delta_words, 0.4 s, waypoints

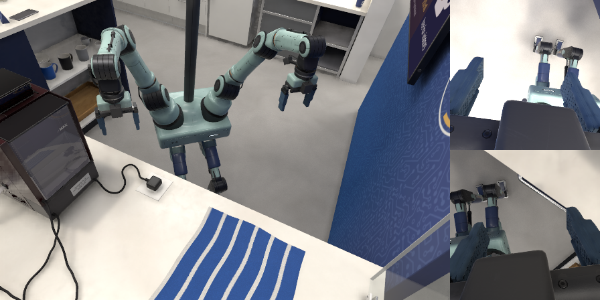R -295 659 709, 0 100 0, -94 0 -34, 94. L 302 621 844, 0 100 0, -94 0 -34, 94. Camera 1728, 6 72 69, 100 -8 0

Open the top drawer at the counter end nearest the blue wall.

R right 1 up 113 near 3 tipaway 0 L right 1 up 113 near 2 tipnear 1
